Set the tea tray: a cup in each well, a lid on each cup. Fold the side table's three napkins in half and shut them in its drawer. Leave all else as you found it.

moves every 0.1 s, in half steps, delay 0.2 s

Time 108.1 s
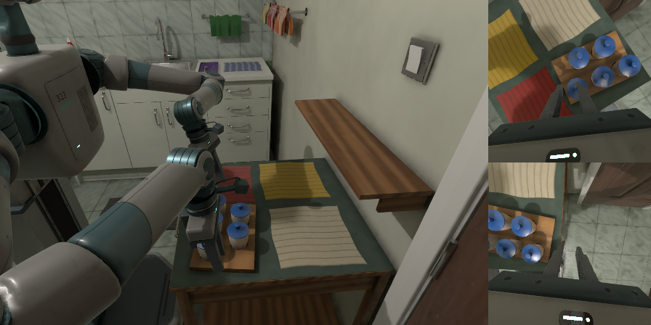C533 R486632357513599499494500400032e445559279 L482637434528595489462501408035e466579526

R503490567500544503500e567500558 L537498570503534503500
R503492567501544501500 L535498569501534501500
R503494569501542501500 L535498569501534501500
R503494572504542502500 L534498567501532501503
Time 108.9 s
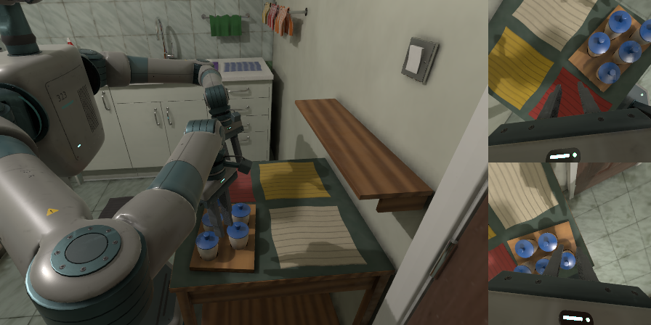C533 R488630380509600497446503416032e464562299 L495637457520596482430501429041e454571550

R500498583514540500500 L537498570504532502500
R502498584516540499496 L537498570503532500504
R504498582516540499500 L537496570501532501500
R504498582516540499500e528512553 L537496570501534501500
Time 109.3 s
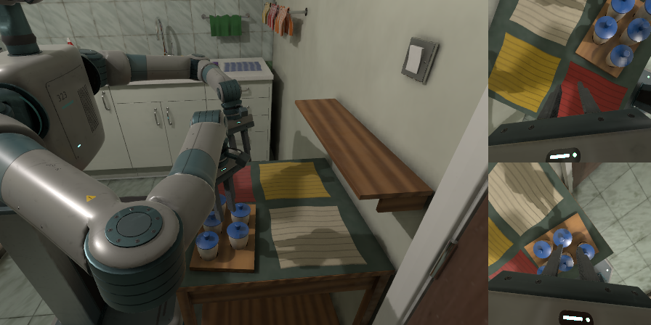C533 R489630394509600502428508431035e471564309 L502637469515597480417501444045e449568556

R505498581516540499500e526514550 L535496569501534501500
R504498579516540499500 L532496569503534500503
R504498579516540499500 L532498569504532502500
R504496582517540500497 L532498569504532502500
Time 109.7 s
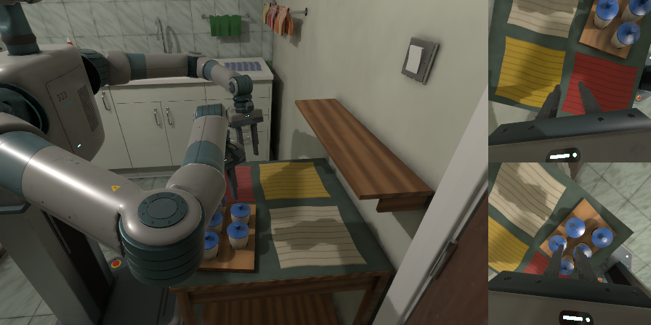C533 R490630408510599508414513451031e476567318 L508637481510597478408500461048e446566560

R507496582517540500507 L531498567504532502500
R505496581516540499500 L531498564503530500500
R504496574514536500500 L528498559503528500500
R504498565513532499500 L523498550503524500505
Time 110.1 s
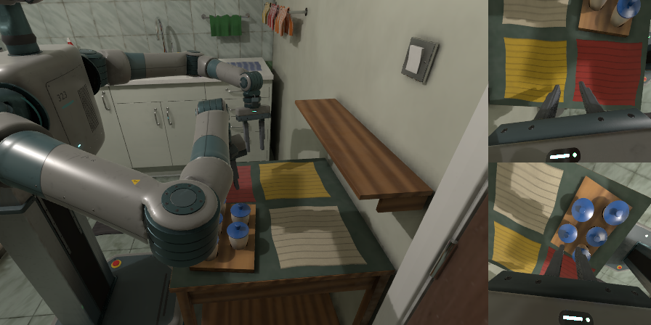C533 R491629421513598514405516474028e479570327 L514637492505598478402500479048e445566561

R503498550510524499500 L518498536501518501500
R501498538507518499500 L512498524501512501497
R500498520 L507498513
L503498506501502499500
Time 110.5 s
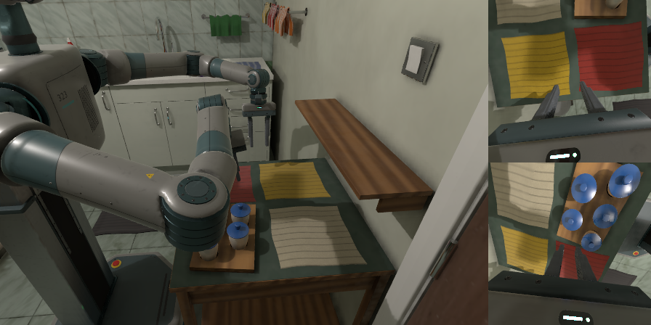C533 R492629431515597518402517490028e481573335 L517637500501598479400499491050e445566561

R499498501501502499500
hold
hold
hold
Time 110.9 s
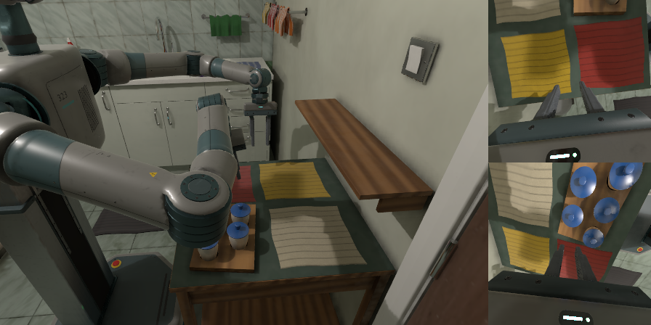C533 R492629432516597518402518493028e482573336 L518637500501598479400500492050e445565561

hold
hold
hold
L497496497
R499500493 L497496494e504496496
Le504496496
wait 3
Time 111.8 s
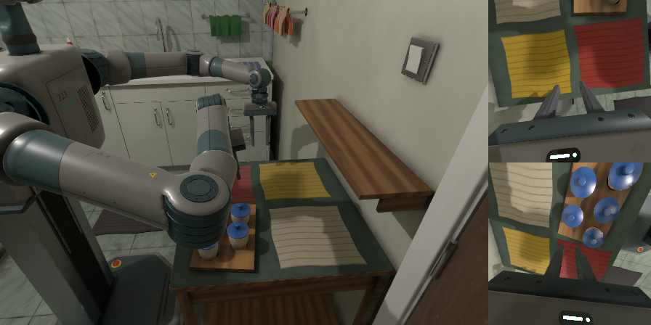C533 R492630432516597518402518493028e481573335 L518637500502598479400500492050e445565561

L499498499
B494500500
B482500500
B468500500
B456500500
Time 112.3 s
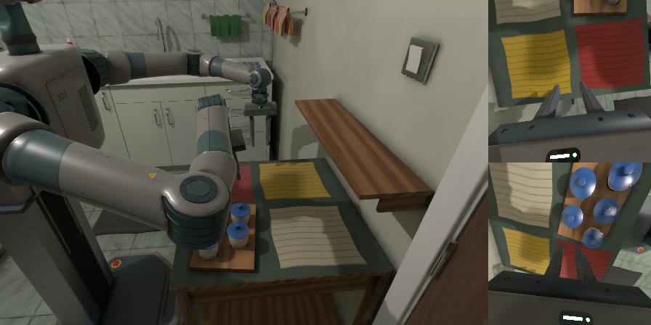C533 R491630432516597518402517493028e478573335 L517637500501598479400499492050e442565560

B446500500
B440500499
B437500499
B437500500
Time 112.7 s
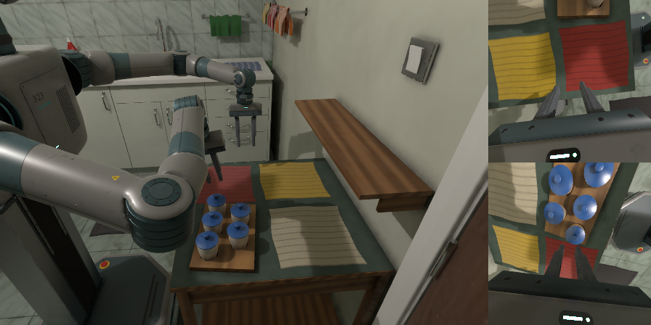C533 R470629430516597518402518493028e457573333 L496636498502598479400500492050e421565559

B440500500
B447500500
B456500500
B467500500
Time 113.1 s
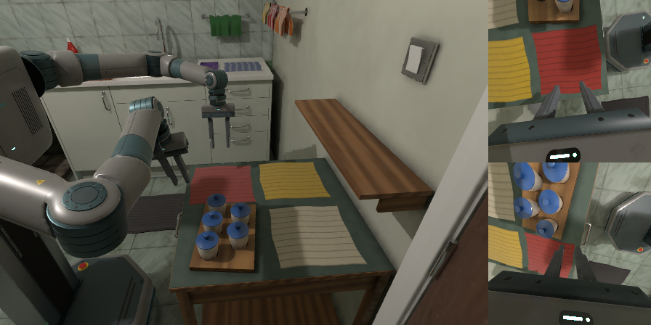C533 R444629428516597518402518493028e431573331 L470636496502598479400500492050e396565557

B480500500
hold
hold
hold
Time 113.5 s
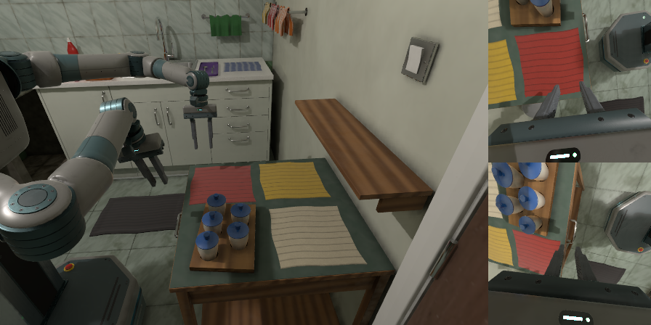C533 R432629427517597518402518493028e422573331 L458636495502598479400500492050e387565556

hold
hold
hold
hold
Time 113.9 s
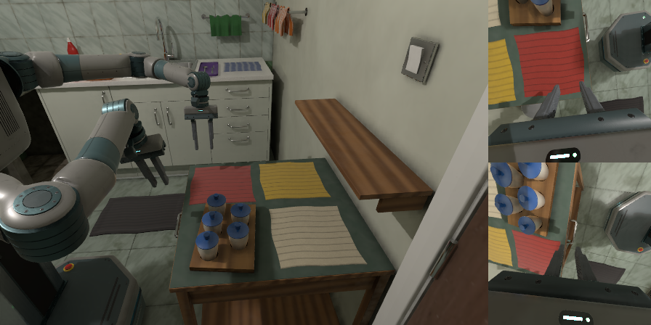C533 R433630427516597518402518493028e422573331 L459637495501598479400500492050e387565556

hold
R500512500
R499526501501500499500
R498548504500500497500
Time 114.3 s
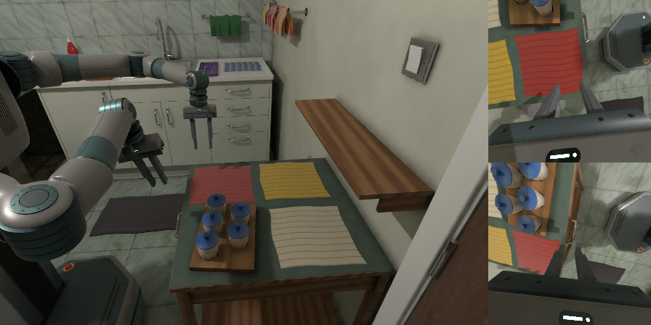C533 R433630427516597518402518493028e422574331 L459637495501598479400500492050e387565556

R500568506500500494500
R501592507500500494500
R501608507502500493500
R501618507502500493500
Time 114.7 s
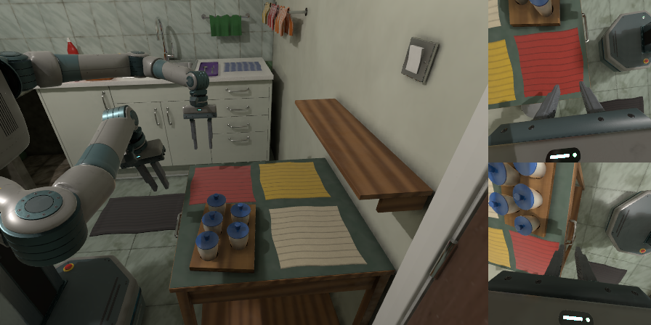C533 R433638428518597518402519493028e421580331 L459637495501598479400500492050e387565556

R501616507502500493500
R500608508502500493500
R500594508502500493500
R500574506
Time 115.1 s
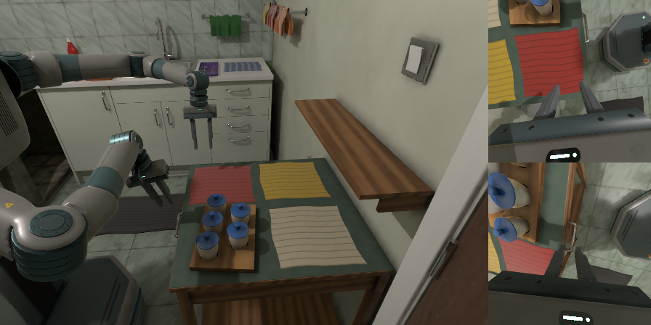C533 R434658430521596519403523493028e417592333 L459637495501598479400500492050e387565556

R500552503502500496500
R500530500
hold
hold
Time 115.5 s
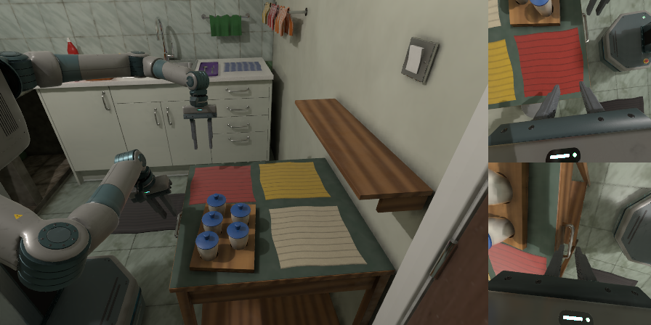C533 R434670431524595519403525493028e414598334 L459637495501598479400500492050e387565556

hold
hold
R501508501
R501520504
R505534509
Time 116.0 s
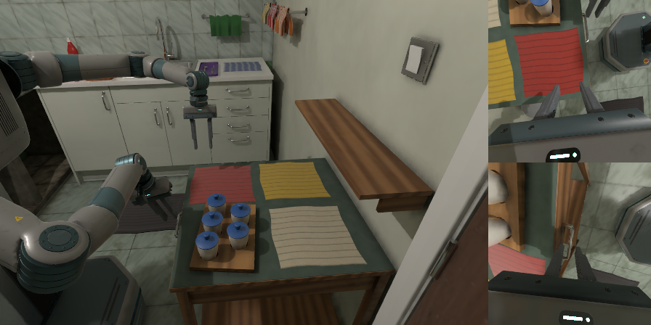C533 R434671431524595519404526493028e414599334 L459637495501598479400500492050e387565556

R508542512
R510546513
R508546512
R508546512501498499500
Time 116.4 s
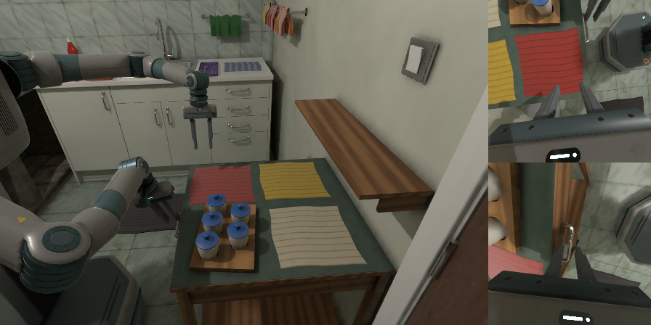C533 R435677433524595519404525493028e413602336 L459637495501598479400500492050e387565556

R510544510
R508542509e495514518
R505536509
R503522506
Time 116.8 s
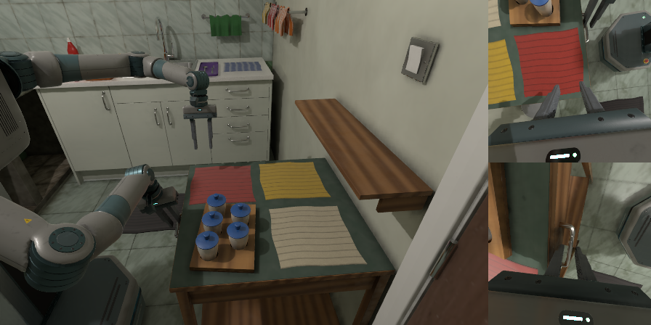C533 R437685435524595520404526492028e411606339 L459637495501598479400500492050e387565556

hold
hold
hold
R499498499500500500494
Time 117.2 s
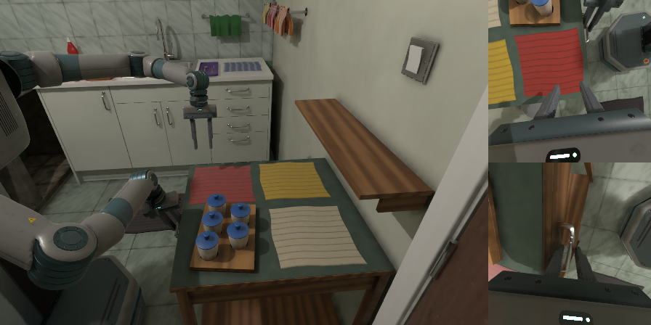C533 R438689436524595520404526492028e411607340 L459637495501598479400500492050e387565556

hold
R499498499500500500494
hold
R499498499500500500494
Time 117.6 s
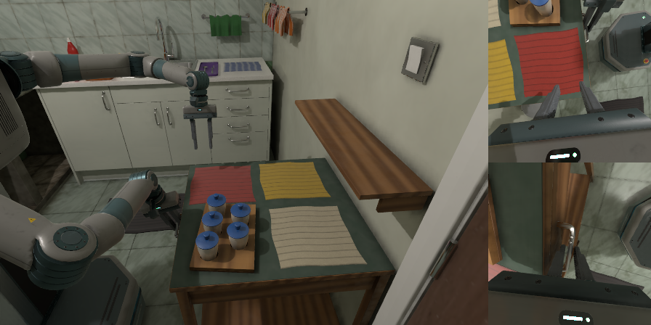C533 R438689436524595520404526492016e411607340 L459637495501598479400500492050e387565556

hold
R497498497500500500496
hold
R497498497500500500496
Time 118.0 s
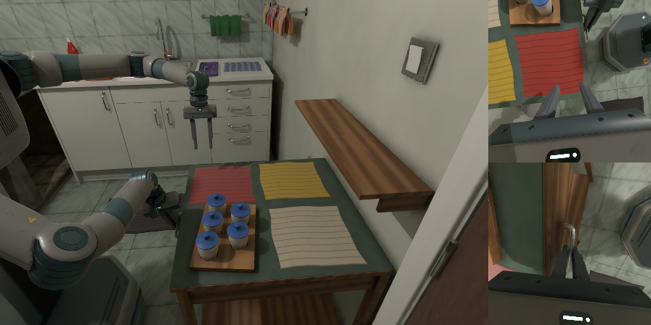C533 R438689436524595520404526493012e411607340 L459637495501598479400500492050e387565556

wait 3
R493498498
R487498498
R476498498
R466498496
R455498496500498500500
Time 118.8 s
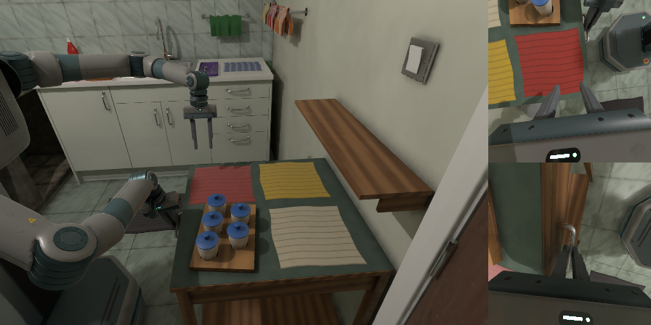C533 R437689436524595520404526493012e411607340 L459637495501598479400500492050e387565556

R448498495
R444498493
R444498493
R444498493
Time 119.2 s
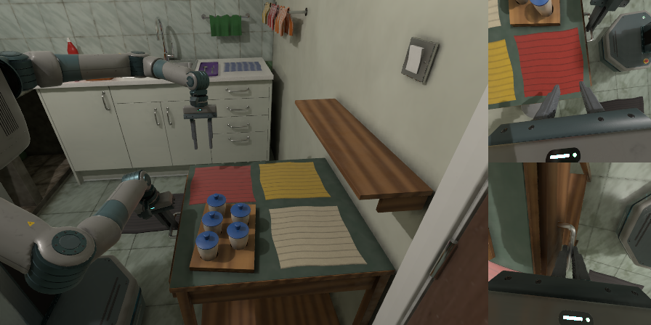C533 R431689435525595520404526494012e409609338 L459637495501598479400500492050e386565556

R445498494
R445498494
R445498494
R445500494
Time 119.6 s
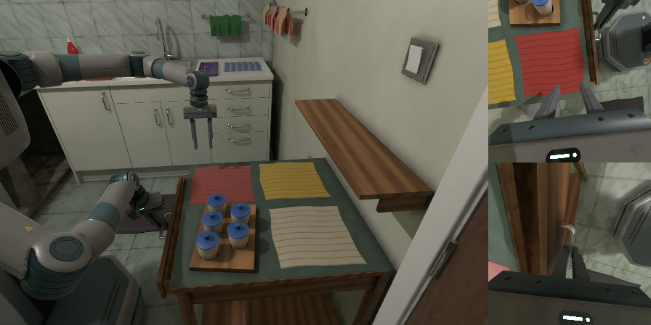C533 R422689435525595520404526494012e407612337 L459637495501598479400500492050e386565556

R444500493
R444500493
R444500493
R444500493
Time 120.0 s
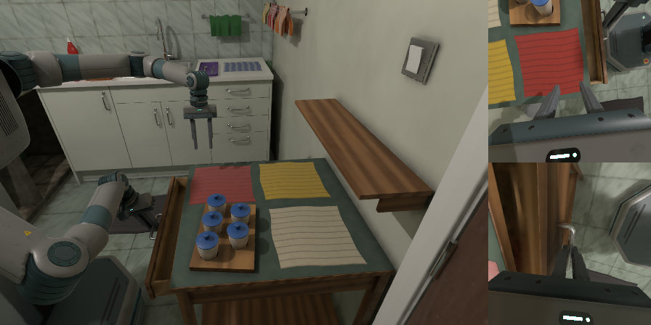C533 R413689434525595520404527494012e405615337 L459637495501598479400500492050e387565556

R445500494e493512504
R449500493
R458500493
R472500494
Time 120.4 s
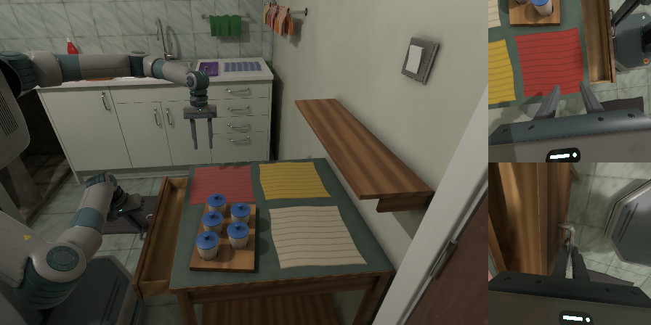C533 R405689433525595520404527494012e403618337 L459637495501598479400500492050e387565556

R485500495
hold
hold
R494500497
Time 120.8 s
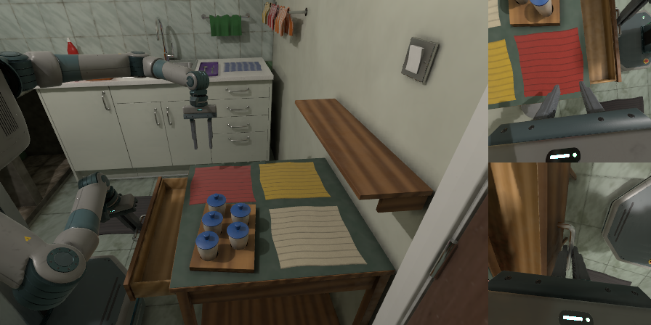C533 R401689433525595520404526494012e402619337 L459637495501598479400500492050e387565556

R490500496
R485500495
R482500495498498504500
R479500495
R479500495497498506500
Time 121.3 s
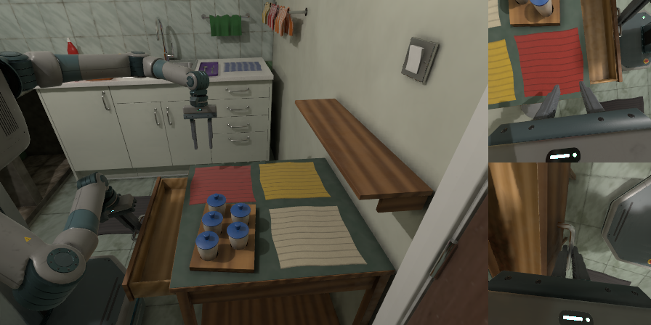C533 R399689433524595520404526493012e402619337 L459637495501598479400500492050e387565556

R479500495497498506500
R482500495
R482500495498498504500
R482500495498498504500
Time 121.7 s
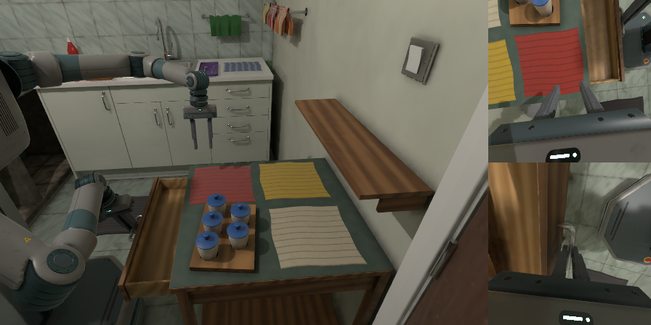C533 R397689433522596520403524493012e401620337 L459637495501598479400500492050e387565556

R482500495497498506500
R482498495497498506500
R482498495497498506500
R479498495498498504500
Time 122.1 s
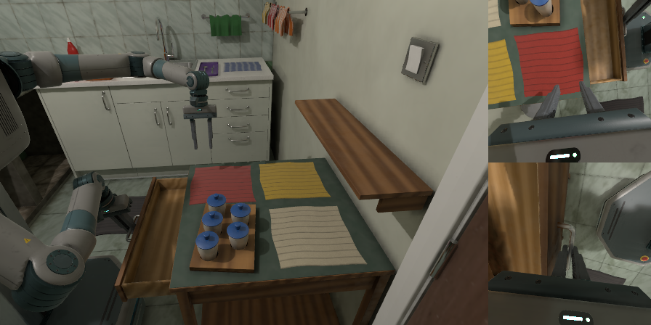C533 R394689433520596520403522493012e401620337 L459637495501598479400500492050e387565556

R479498495498498504500
R479498495498498504500
R482498495498498504500
R482498495498498504500
